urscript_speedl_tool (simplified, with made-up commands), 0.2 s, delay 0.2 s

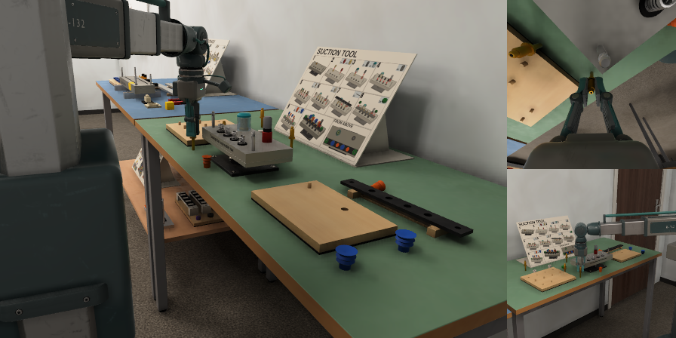R -157 253 1075, 0 100 0, -24 0 -97, 11. Base. Camera 1109, 1 32 95, 100 -2 0

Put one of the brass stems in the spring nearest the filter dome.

speedl(in_tool([0.000, -0.001, -0.034, 0.00, 0.00, 0.00]), a=5)
rq_move(234)
set_base([0.000, 0.000, 0.00])
